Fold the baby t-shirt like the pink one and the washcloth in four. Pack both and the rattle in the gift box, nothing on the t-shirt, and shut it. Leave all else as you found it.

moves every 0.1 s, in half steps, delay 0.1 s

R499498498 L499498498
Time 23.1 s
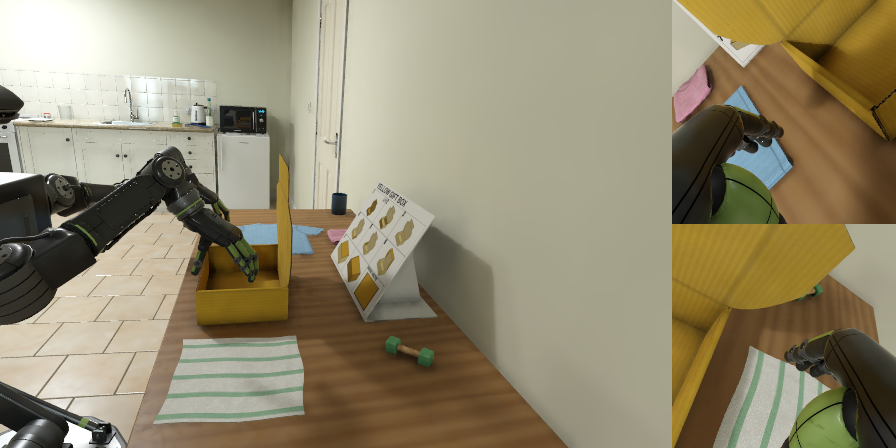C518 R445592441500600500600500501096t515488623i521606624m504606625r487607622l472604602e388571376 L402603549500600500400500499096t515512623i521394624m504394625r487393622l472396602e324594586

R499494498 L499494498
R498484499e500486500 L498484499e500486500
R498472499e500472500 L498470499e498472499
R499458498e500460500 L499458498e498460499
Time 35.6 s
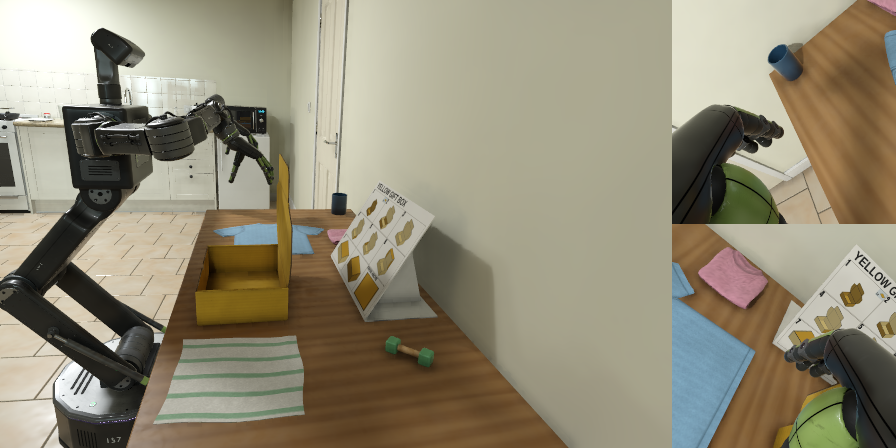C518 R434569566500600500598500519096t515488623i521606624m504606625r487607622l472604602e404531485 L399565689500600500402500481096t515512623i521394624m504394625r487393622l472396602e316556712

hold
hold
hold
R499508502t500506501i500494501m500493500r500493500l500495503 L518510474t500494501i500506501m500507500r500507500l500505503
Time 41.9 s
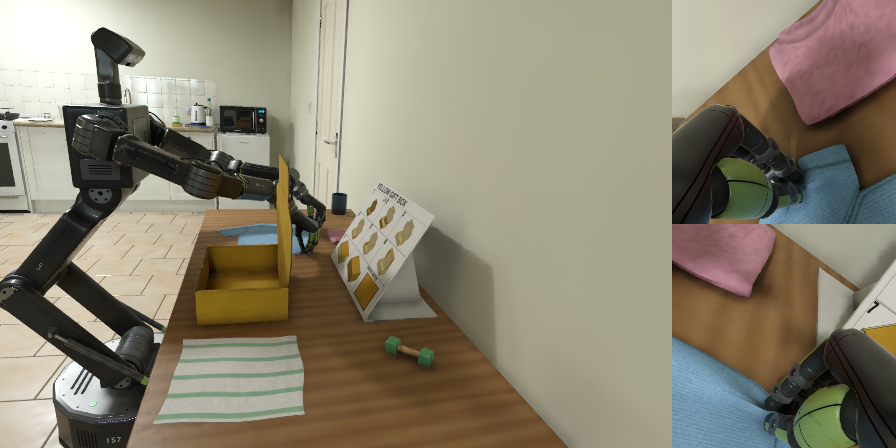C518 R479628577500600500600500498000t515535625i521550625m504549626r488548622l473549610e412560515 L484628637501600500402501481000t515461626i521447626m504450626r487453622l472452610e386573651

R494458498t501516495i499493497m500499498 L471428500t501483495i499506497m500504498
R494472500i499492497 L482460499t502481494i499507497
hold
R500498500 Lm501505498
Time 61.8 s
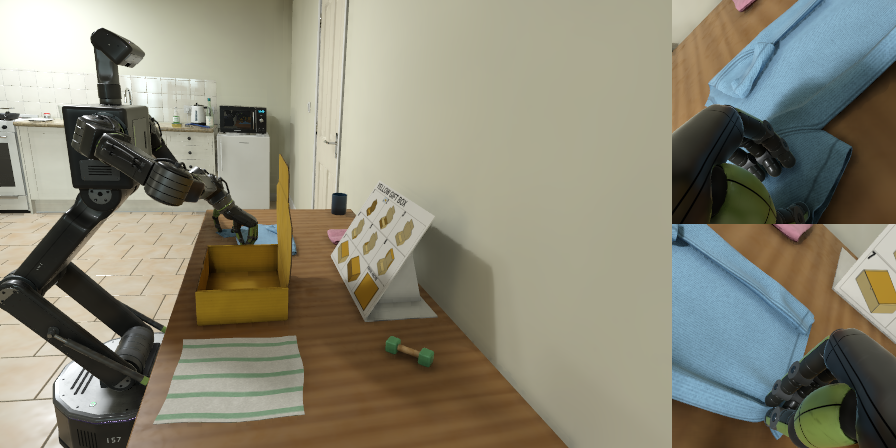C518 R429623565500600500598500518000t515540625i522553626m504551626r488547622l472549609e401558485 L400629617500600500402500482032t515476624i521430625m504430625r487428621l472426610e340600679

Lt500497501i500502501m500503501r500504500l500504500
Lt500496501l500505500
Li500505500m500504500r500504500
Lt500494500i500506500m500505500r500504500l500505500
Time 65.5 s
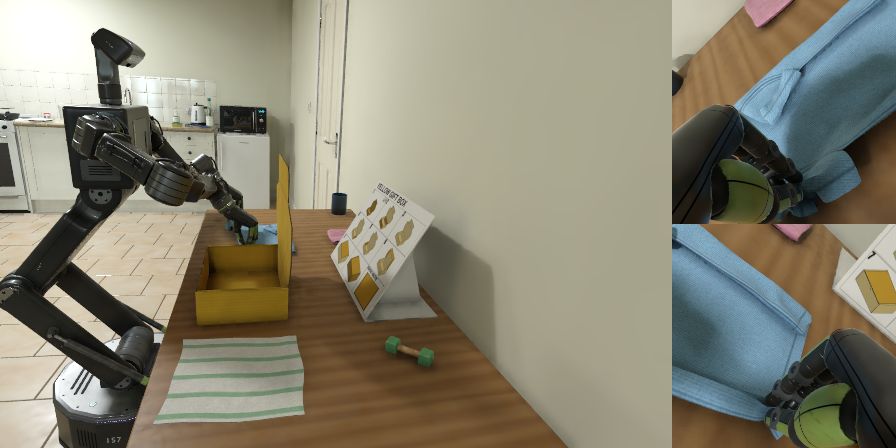C518 R429623565500600500598501518000t515540625i522553626m504551626r488547622l472549609e401558485 L405617620500600500402500482000t514460625i521448626m504449625r487453621l473451610e347597679

R507474506495502524500e517468513 L558468515495500524500
R513474506494500529500 L577466516494500529500
R515484504495498530500 L579474515495500530500
R514492502495500530500 L580486511494500529500
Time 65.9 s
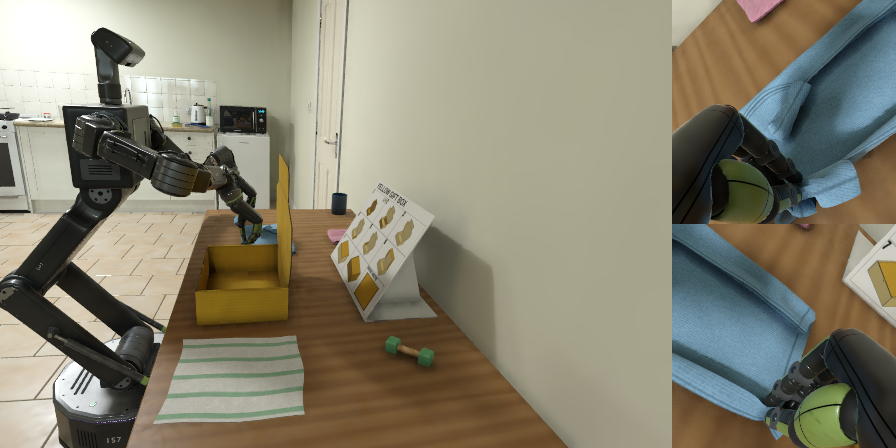C518 R431619566483598496597518517000t515540625i522553626m504551626r488547622l472549609e404553488 L417612623483598497403482482000t514460625i521448626m504449625r487453621l473451610e356592676

R512498501494500527500 L578502510494500527500
R512504503494500527500 L573520515494500527500
R512510503495500530500 L566532517496500528500
R510514503495500530500t501515495 L554542516496500528500
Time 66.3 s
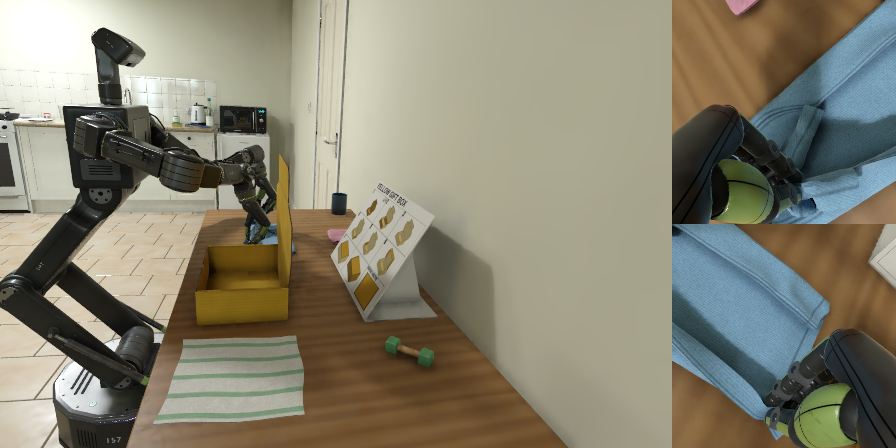C518 R433620566462592493591539516000t515540625i522553626m504551626r488547622l472549609e407551492 L432614625461592493410460484000t514460625i521448626m504449625r487453621l473451610e370586669

R508518502494500527500 L541546510495500524500
R502512501497500516500 L521532506498500514500
R498502501
hold
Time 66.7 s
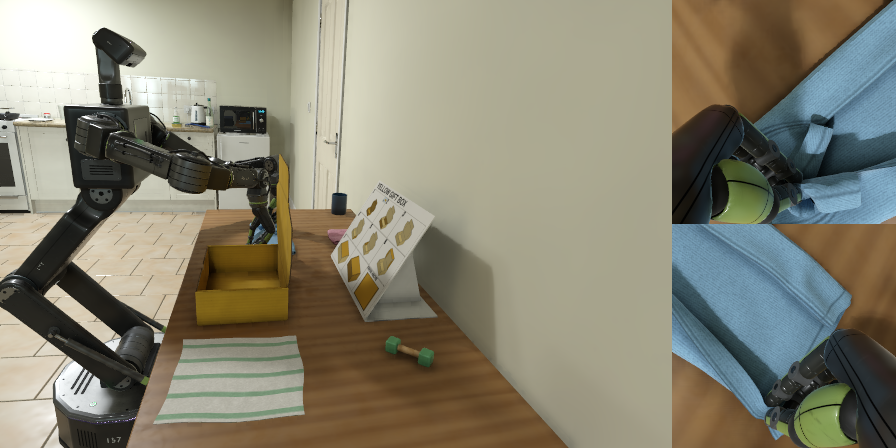C518 R434623567447585491583553515000t515540625i522553626m504551626r488547622l472549609e409553497 L440622627447584491417446485000t515460625i521448626m504449625r487453621l473451610e377581662

hold
hold
hold
R500500500
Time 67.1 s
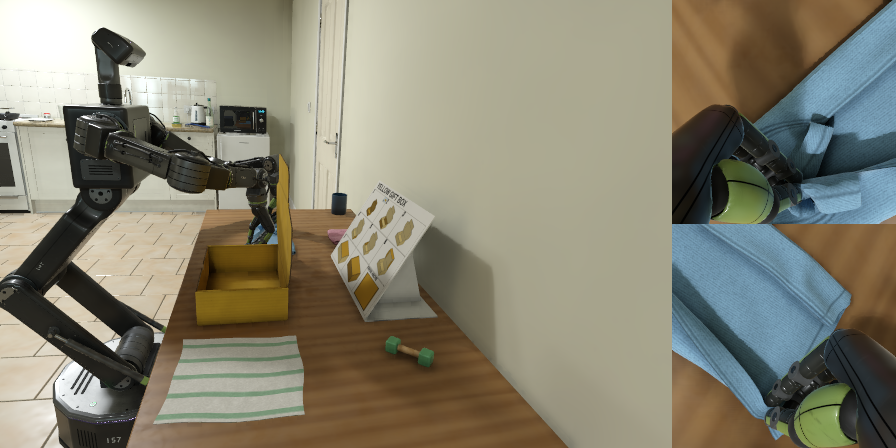C518 R434623567448585491583553515000t515540625i522553626m504551626r488547622l472549609e409553497 L439622627448585491416447485000t515460625i521448626m504449625r487453621l473451610e377581662

R500498500 L498498499
R500498500
hold
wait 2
R494502498501500482500t501512496i499494497m500497498r500502500l499502500 L496498499503498482500t502487496i499508497m500501499r500498501l499499500
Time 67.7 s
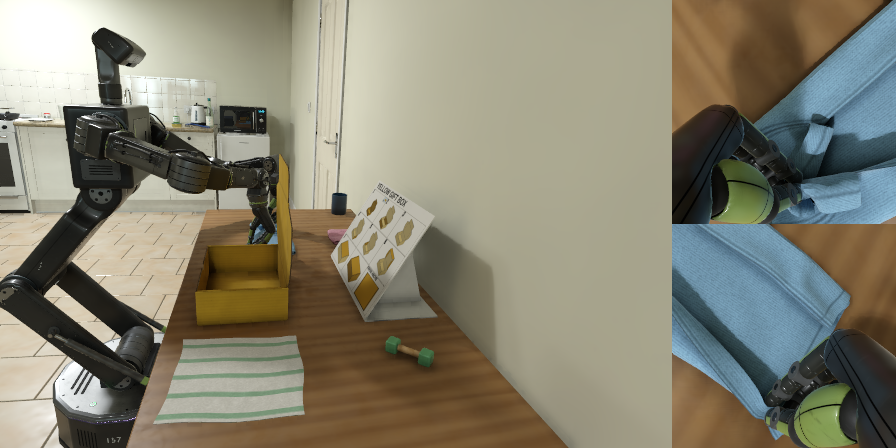C518 R435623567448585491583553515000t515540625i522553626m504551626r488547622l472549609e409553497 L439622627448585491416447485000t515460625i521448626m504449625r487453621l473451610e377582662

R492506498505500462500t500501498i499503499m500506499r500507500l498510501 L492498498507498462500t501499498i500495501m500493500r500489501l498490501e464526537
R488506497508500452500t500488499i499512500m500512499r499517501l499517501e483502464 L488500499508500452500t501512499i500487500m500483501r500485501l498483501
R492504500510500451500t500483499i499516500m500516500r500518500l500518500e482508468 L492500498509502448500t500517499i500483499m500486500r500484500l500479500
R507502504510500453500t500483500i500515499m500512499e485514479 L508498500508502450500t500517500i500485499m500488500r501490499l501488499
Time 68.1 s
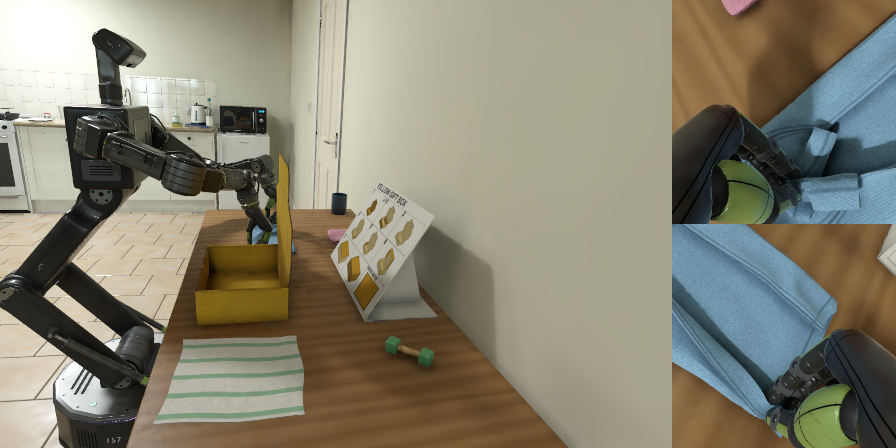C518 R434625566468595493593533516002t515539624i521557626m504556625r487554622l471558610e407553492 L439622627468595495407468483002t515461624i521444627m504443625r487444622l471442610e370586668

R521502506507500460500t500491500i500508499m500509500r501508499l501507499e490518491 L526496505507500454500t500509500m500494499r501492499l502494499
R535500508507500469500i500502500r500505500l501505500e496514499 L539496509505500460500i500497500m500496500r500494500l501497499
R541498508505500474500r500504500l501503500 L547496511507500462500
R543494508505500476500i500499500 L549496510506500464500
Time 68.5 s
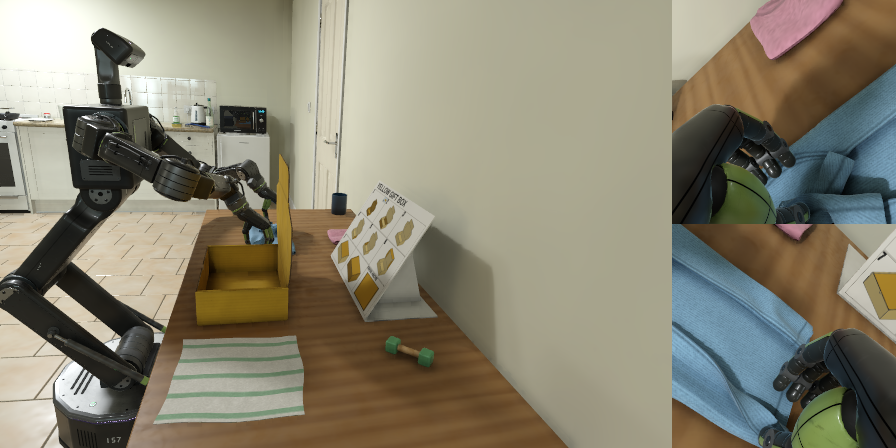C518 R440625568497600499598503518032t515523624i521571625m504569625r488568622l472571609e404556489 L446622628502600500402502483032t515477624i521430626m504431625r488432621l472429610e363590672

R543490508505500476500 L550492508506500466500t500499500r500499500
R537476509504500480500 L545476509504500472500
R529460508502498486500 L539458503504502480500
R512450503500488494500 L525448478502514492500
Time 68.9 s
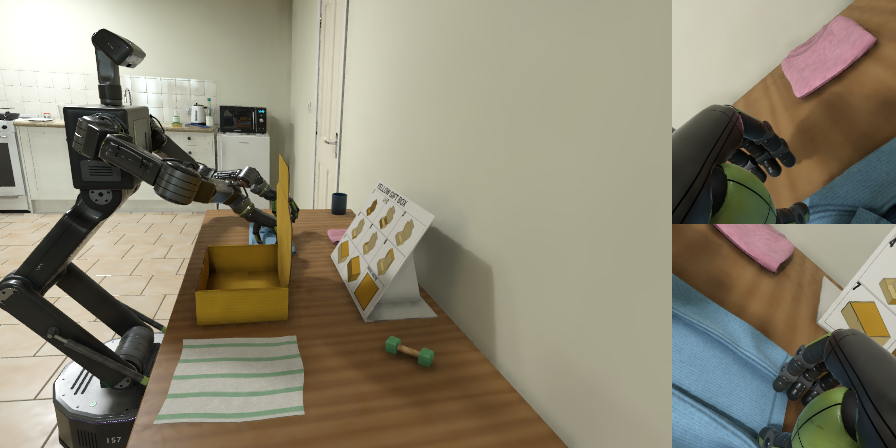C518 R450623569513599503598487517032t515523624i521570625m504570625r488571622l472572609e404558490 L457620630525597505405526483032t515476624i521430626m504430625r487430622l472428609e362592672

R495452496498478501500e496460478 L513454448503530503500
R483464495496470505500 L506470423505542512500
R476482495496464507500 L505486412506548514500
R472492496495462509500 L505496406506552516500
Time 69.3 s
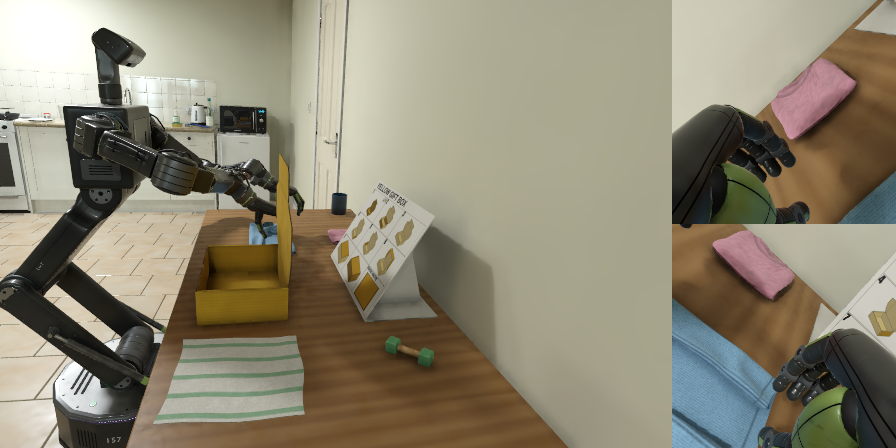C518 R450614570514599503594486532032t515523624i521570625m504570625r488571622l472572609e404551486 L462611620526597502403525503031t515476624i521430626m504430625r487430622l472428609e369586670

R472490496496462507500 L506496402504552516500
R471490498496462507500 L506496402504552516500
R471492498496462507500 L504498401504552514500
R473490499496462507500 L504496401504552514500
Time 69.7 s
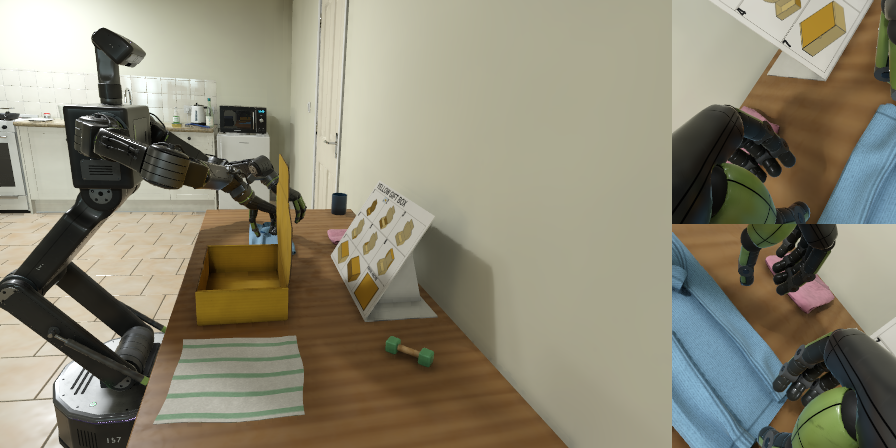C518 R444613569507600503582492557032t515523624i521570625m504570625r488571622l472572609e401546481 L463611599514599499409513540031t515476624i521430626m504430625r488430622l472428609e379580661

R471490498496462507500e498466493 L506496402504550514500
R475490499496466507500 L506494414504544514500e542450419
R480492498496474505500 L501496434504536509500e532448434
R489494501497486503500 L500494465501520504500e517464463
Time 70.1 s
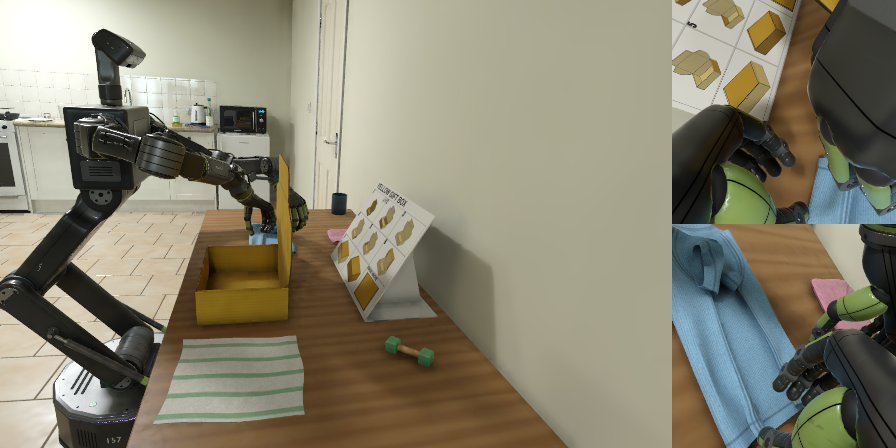C518 R438611568502600501564498577032t515523624i521570625m504570625r488571622l472572609e400540479 L464611578502600500429502570031t515476624i521430626m504430625r488430622l472428609e389570644

Le504488487
L497498503
hold
hold
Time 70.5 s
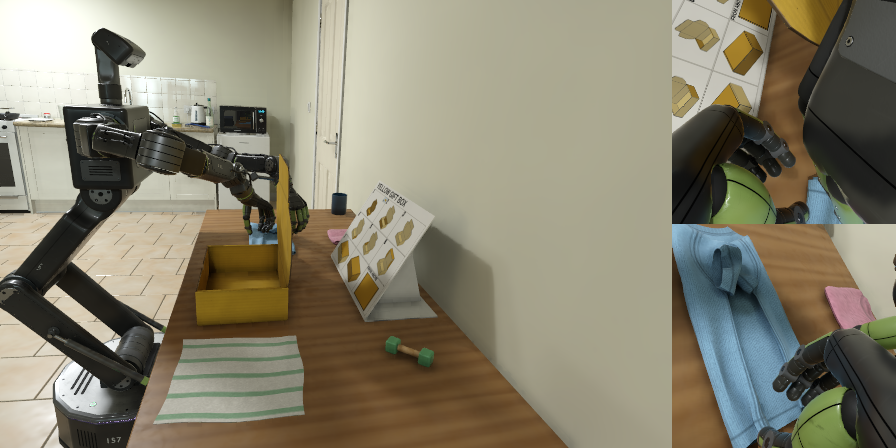C518 R437611568500600500559500581032t515523624i521570625m504570625r488571622l472572609e400538479 L464611574500600500435500576031t515476624i521430626m504430625r488430622l472428609e391566640

hold
R496498501
R494498500
hold
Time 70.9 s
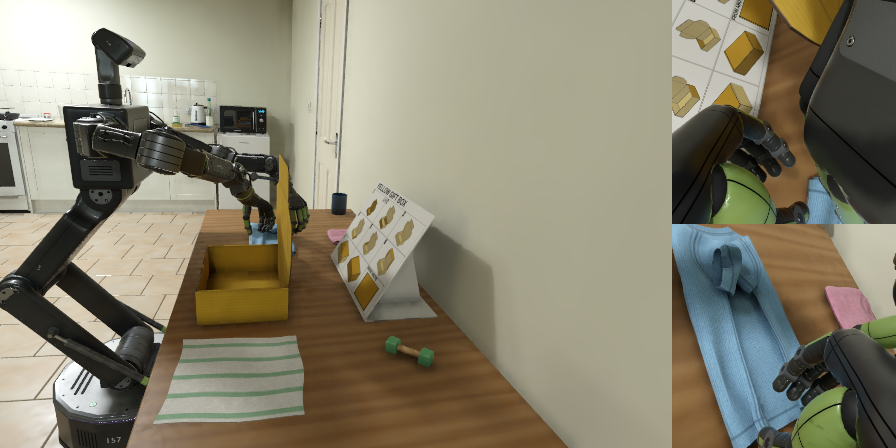C518 R437611568500600500559500581032t515523624i521570625m504570625r488571622l472572609e400538479 L464611574500600500435500576031t515476624i521430626m504430625r488430622l472428609e391566640

hold
hold
R502526499500498500500 L499526502e502500494
R505552497 L500556500e500500492
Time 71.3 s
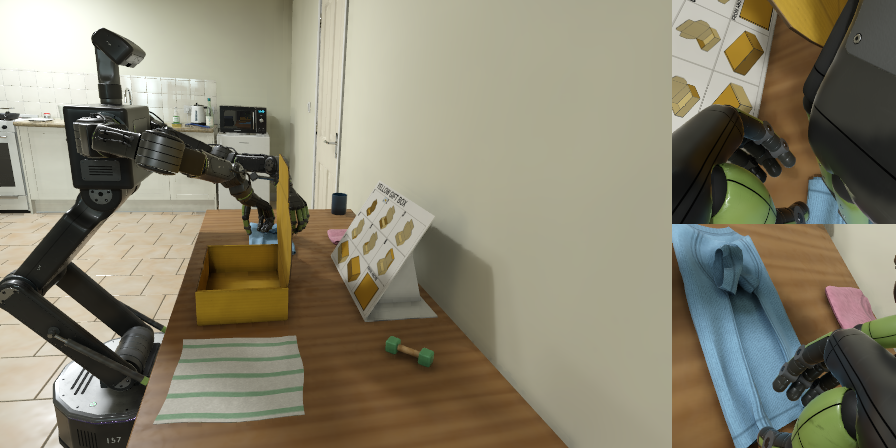C518 R437611568500600500559500581032t515523624i521570625m504570625r488571622l472572609e400538479 L464611574500600500435500576031t515476624i521430626m504430625r488430622l472428609e391566640

R505568497 L502570501e500502485
R504566499 L502566499500498500500e499504481
R500552500 L500552500e499506483
R498534499 L496530501e500504487
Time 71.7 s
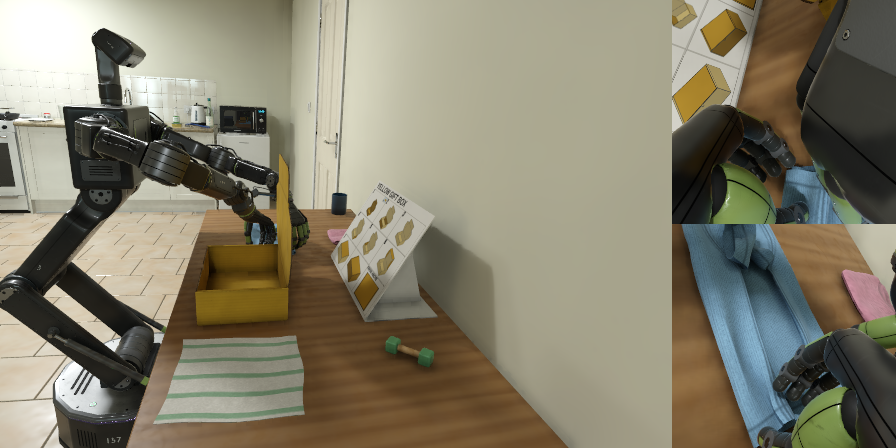C518 R438626567500600500558501581032t515523624i521570625m504570625r488571622l472572609e401545481 L465626573499600500435499576031t515476624i521430626m504430625r488430622l472428609e391566637

R498514499 L496510501
hold
hold
L498502501
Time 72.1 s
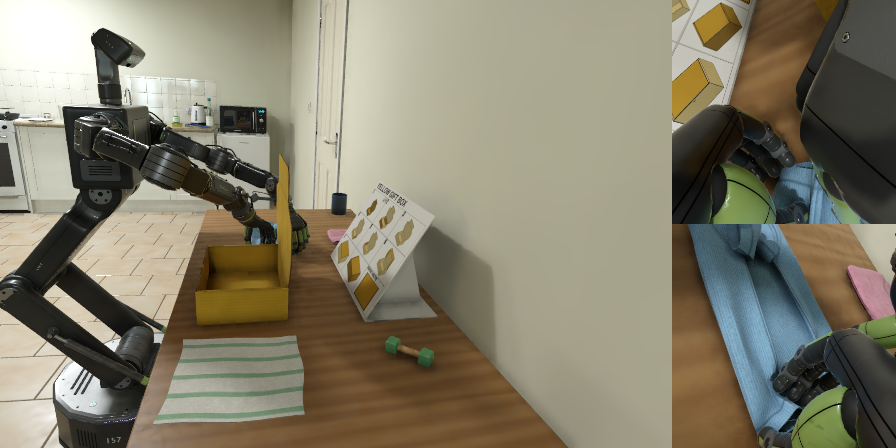C518 R438628567500600500558500582032t516523624i521569625m504570625r488571622l472572609e401547482 L465628573500600500435500576031t515476624i521430626m504430625r488430622l472428609e390567636

Rt499504500i500496500m500496500r500494500l500495500 Lt500496500i500506500m500505500r500506500l500505500
hold
R498504499t500504500m500496500r500494500l500495500 L497504503i500506500m500505500l500505500
Rt500504500i500496500m500496500r500494500l500495500 Lt500496500i500506500m500505500r500506500l500505500e502496501
Rt500504500i500496500m500496500r500494500l500495500 Lt500496500i500506500m500505500r500506500l500505500
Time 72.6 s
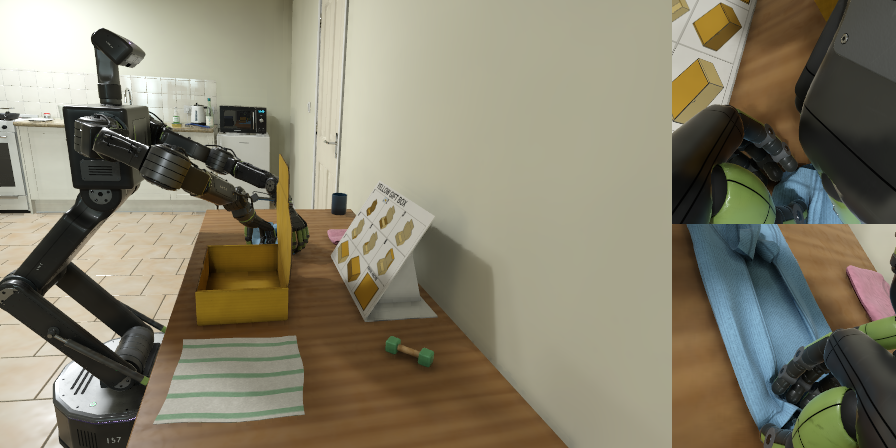C518 R439628567501600500558499582025t515526624i521566625m504566625r488565622l472568609e401548482 L465628573500600500435500576024t515474624i521435626m504435625r488435622l472432609e390567636

Ri500496500m500496500r500494500l500494500 L497504503i500506500m500505500r500506500l500505500
Rt500504500i500496500m500496500r500494500l500494500 Lt500495500i500506500m500505500r500506500l500505500
Rt500504500i500495500m500496500r500494500l500494500 Lt500494500i500506500m500505500r500506500l500505500
Rt500504500i500495500m500496500r500494499l500494500 Li500507500m500505500r500506500l500505500
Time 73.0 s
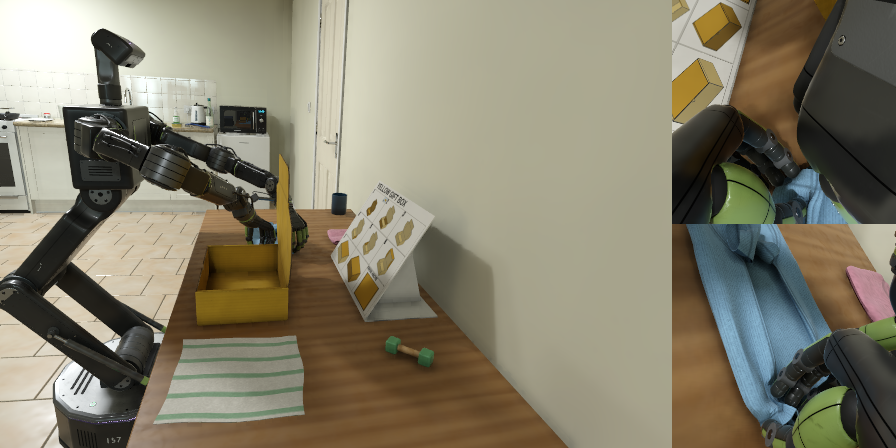C518 R439628567501600501558499582018t515530624i521563625m504562625r488558622l472561609e401548482 L465628573500600500435500576016t515472625i521442626m504441625r487442622l472438609e391566636

Rt500504500i500494500m500496500r500494499l500494500 Lt500493500i500507499m500505500r500506500l500505500
Rt500505500i500494500m500495500r500494500l500494500 Lt500493500i500507499m500505500r500506500l500505500
Rt500505500i500493499m500495500r500495500l501494500 Li500506498m500505500r500506499l500505500
Rt500505500i500492499m500495500r500496500 Lt500497499m500506500l500505500
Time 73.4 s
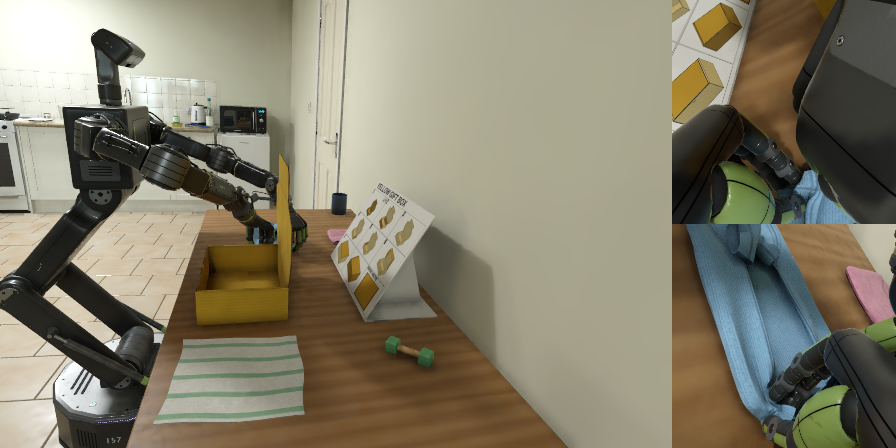C518 R439628567501600501558499581010t515534625i521560626m504559625r487551622l472554610e401548482 L465628573500600500435500576006t515469626i522449626m504446625r487449622l472444609e391566636

Rt500506500i500492499m500495500 Lm500506500l501505500
Rt500506500m500494500 Lt501489497i499503499m501501499
Rt499507499i500499499m500494499 Lt501484496i499504498m501500498
R494492500t499509499m501493499 L496490507t502480495i499506498m501501498l500501500
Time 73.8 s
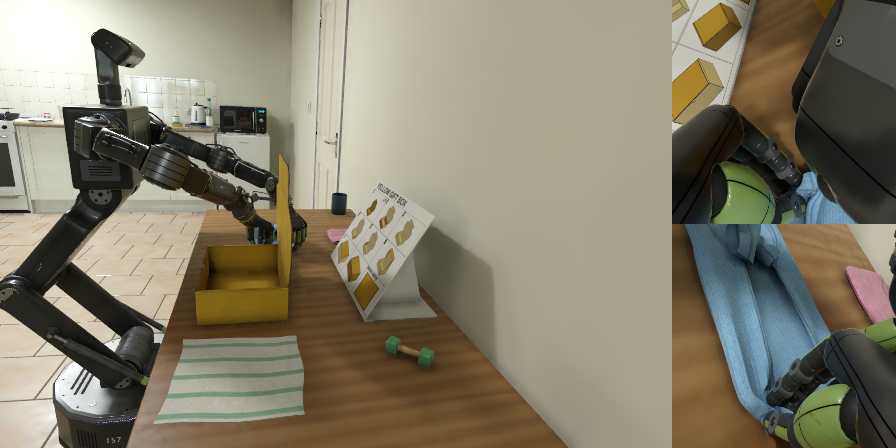C518 R439628567501600501558499581002t516537626i521554626m503555626r487547622l473550610e401548482 L465628573500600500435500576003t515469625i522451625m504451626r487453621l472450609e391566636

R490464507t500508497i500494498m501497498l500499500 L494460513
R490440520498500499500t501512496i499491498m501497498 L494436521496500499500e506470550
R490434535494500498500t501515494i499490497m500495497 L489430532492500498500e503470561
R490452535 L489450532492500498500t501484495i498508497
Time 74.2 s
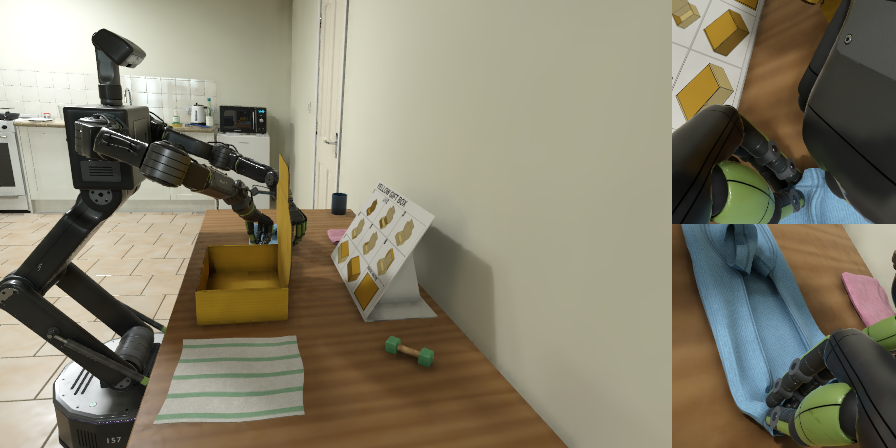C518 R438622569500600500558500581000t516541625i521551625m504553626r487547622l473549610e402545482 L464621575500600500435500576001t515465625i522449626m504448626r487453621l472451609e392563642

R494476519 L493476517
R497494503
hold
hold
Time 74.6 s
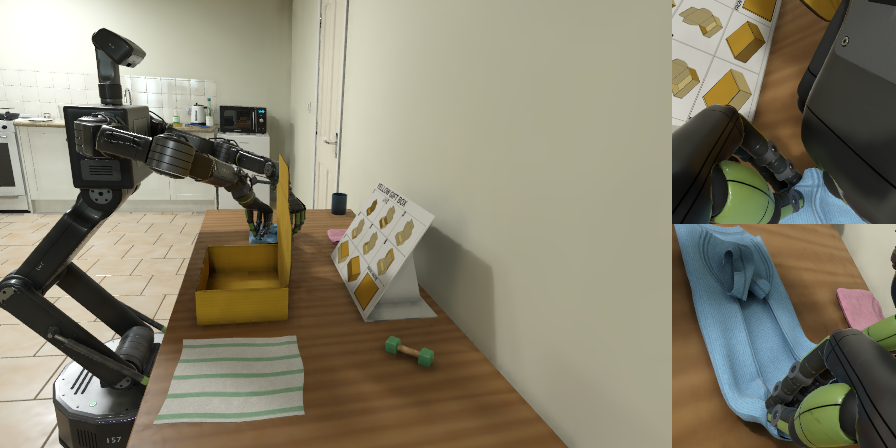C518 R437616573501600497558502581000t516543624i521549625m503553626r487547622l473549610e404542484 L463615579501600496435504575001t514465625i520449626m504448626r487453621l472451609e391561649

hold
R495476524496498499500 L494478527494500498500
R493454544492498498500 L489458553488500497500
R488446561490500497500 L484448570484500497500i500509497
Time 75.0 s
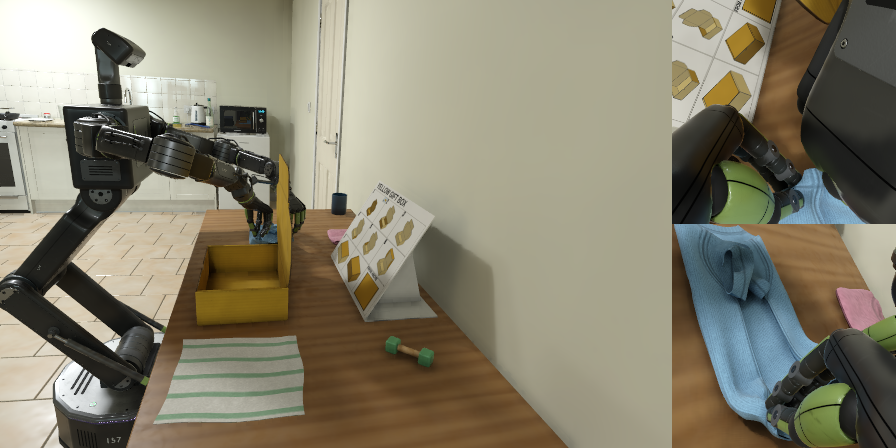C518 R437614574501600497558502582000t516543624i521549625m503553626r487547622l473549610e404541485 L463614580501600495435505576001t514465625i520449626m504448626r487453621l472451609e391560652

R482450568490500499500 L478452575484500497500
R481458574490500497500 L480462577486500498500
R482466576490500497500e530474584 L479472579486500498500e463502570
R481476580490500497500e528478591 L482480582486500498500m500505498
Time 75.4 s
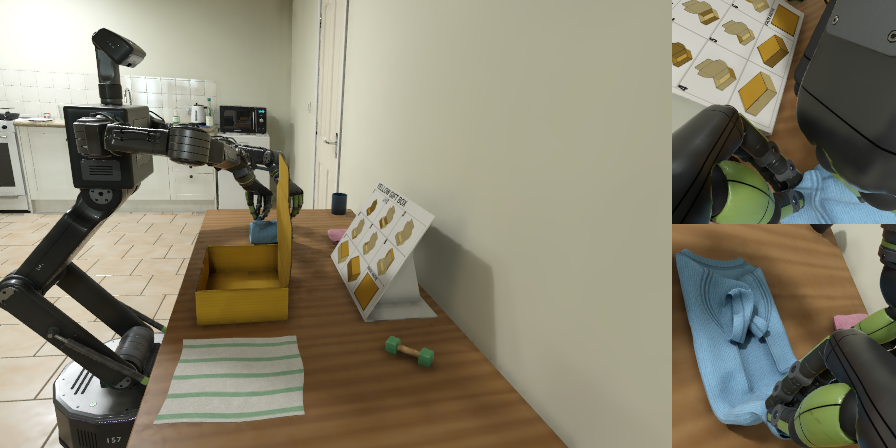C518 R434604588502599490558507581000t516543624i521549625m503553626r487547622l473549610e411536498 L460604595504599484435515574001t515465625i522450626m504448626r487453621l472451609e385561669

R480486584490500497500e523486594 L483488587486500498500
R477498585490500497500e517498599 L480500584486502498500
R477508585492500498500e511502599 L478504583487500496500
R478522581492500498500 L478518581487500496500
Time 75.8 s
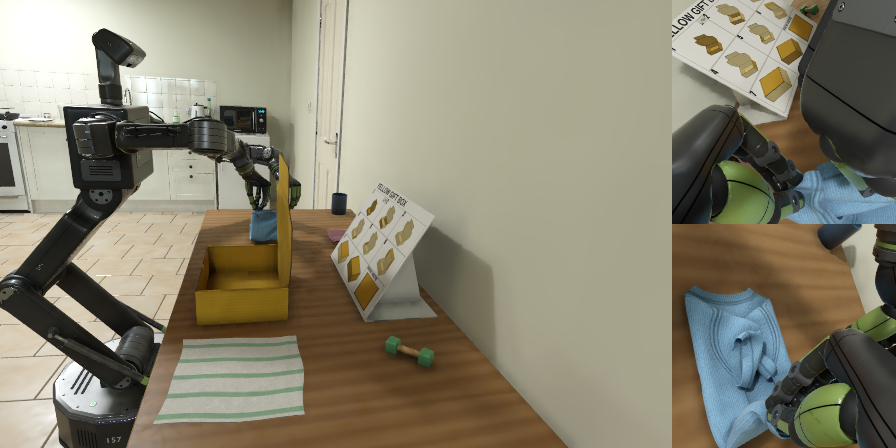C518 R430601605504598483558512581000t516543624i521549625m503553626r487547622l473549610e416532518 L456602613506596474435523573001t515465625i522450626m504448626r487453621l472451609e375563683

R480530577490500497500 L482528578486500498500
R481536572492500498500 L484536570486500498500
R484544562492500498500 L485540560486500498500
R487546550493500496500 L485546552488500497500
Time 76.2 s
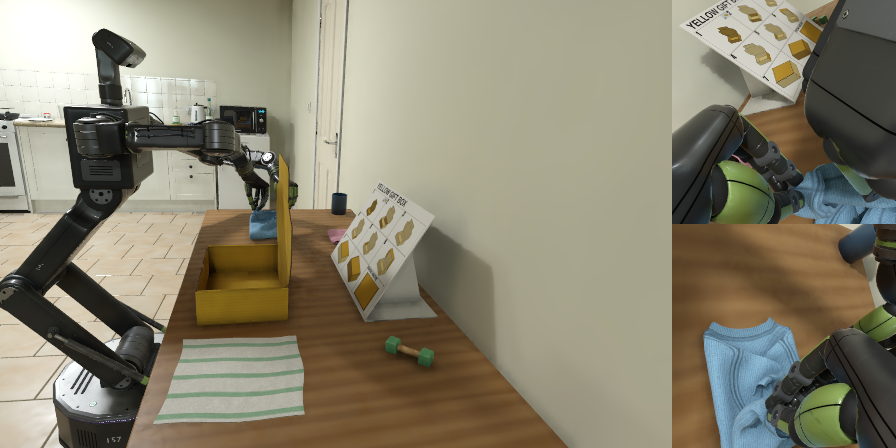C518 R426607622505597476558517580000t516543624i521549625m503553626r487547622l473549610e416536539 L452607630508593464436533569001t515465625i522450626m504448626r487453621l472451609e364570690

R487546544495500496500e483550558 L488546542490500497500
R489542536495500496500e482562547 L491544537490500497500
R492536529496500499500e481558536 L494540529492500500500e495520490
R494520515498500499500e488534521 L496524515496500499500e498508491
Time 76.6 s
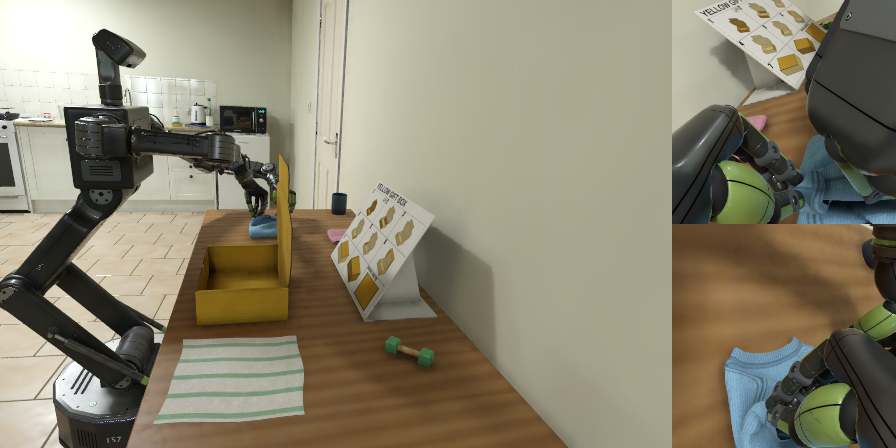C518 R424618633507595470558520579000t516543624i521549625m503553626r487547622l473549610e412546552 L450617640510589456437540566001t515465625i522450626m504448626r487453621l472451609e359577690

L497506503e502502494
R499498498 L497498497500500500500e503502497
Le502500499
hold
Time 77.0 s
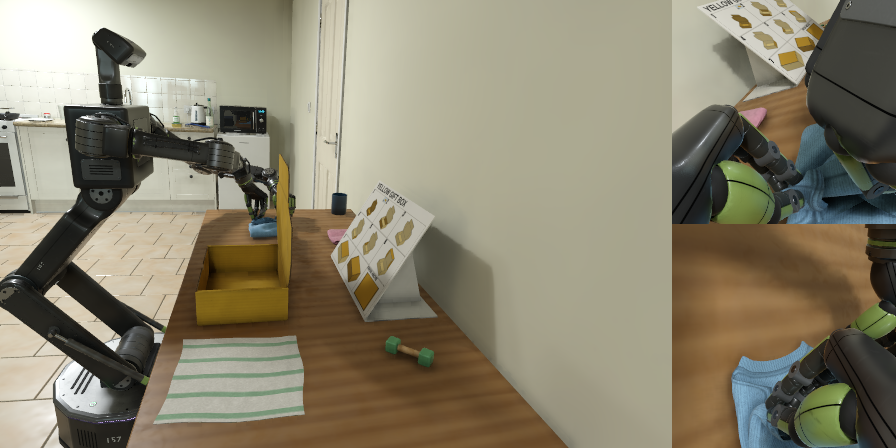C518 R423620635507595469558521578000t516543624i521549625m503553626r487547622l473549610e411550555 L450621642511588454437541566001t515465625i522450626m504448626r487453621l472451609e358578689

hold
hold
L499496496
R501498496
hold
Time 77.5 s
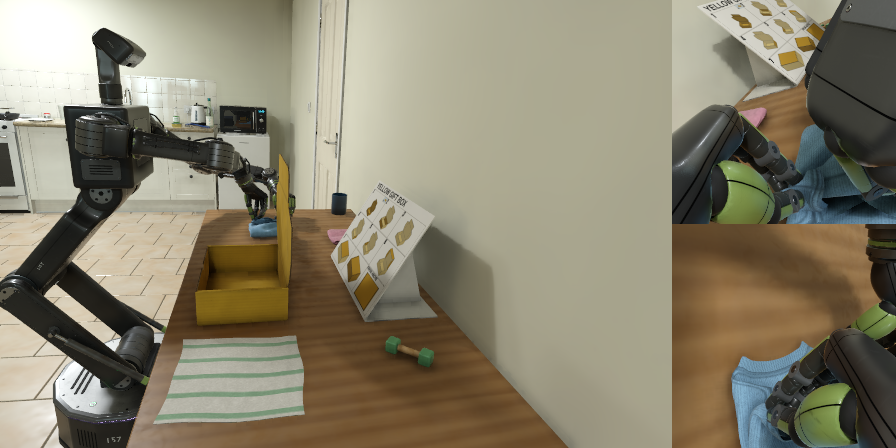C518 R423620635507595470558521579000t516543624i521549625m503553626r487547622l473549610e411550555 L450621642511588454437541565001t515465625i522450626m504448626r487453621l472451609e358578689

hold
hold
R495498496t501511496m501495497 L497496495
R493492494t500505498i500500499m501499498r500505501l499505500e499512496 L496492493t501489497i499503499m500500499r500495501l499495501
R493466494t500492500i500513502m501509499r500510500l497514501e501516490 L496466493t501501499i499494500m500490500r500489501l498485501
